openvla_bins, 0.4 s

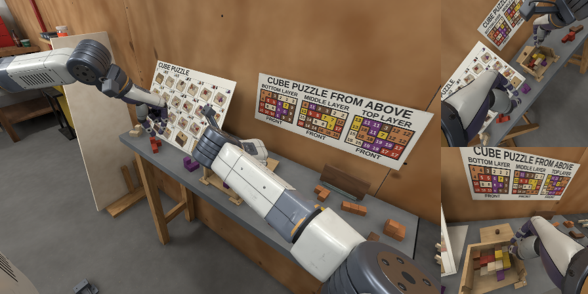R 74 37 640, -4 40 92, 94 -29 16, 0, tips 15 37 125, 16 57 126, 6 44 75, -10 40 66, -22 39 60. L -177 -44 612, 0 81 59, -87 29 -40, 0, tips 15 -36 124, 16 -57 125, 6 -44 75, -10 -40 67, -21 -39 60. Camera 516, 0 -81 -59

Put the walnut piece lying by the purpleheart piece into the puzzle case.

129 127 126 128 128 128 0 128 128 128 128 128 128 128 128 128 128 128 128 128 128 128 128 128 128 128 128 128 1 128 128 128 128 128 128 128 128 128 128 128 128 128 128 128
